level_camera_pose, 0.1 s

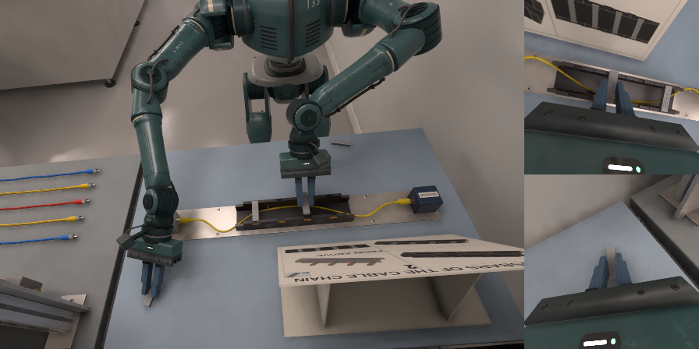R -310 656 150, -18 60 -78, -97 1 23, 15. L 58 595 335, 2 86 -51, -100 -1 -5, 15. Base. Camera 673, -7 82 57, 100 8 0
R423664287482560422403501523015 L514649334502586449400499495015 B500500500

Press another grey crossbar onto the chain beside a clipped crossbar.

R423664287482560422403501523000 L515650334502586449400499494000
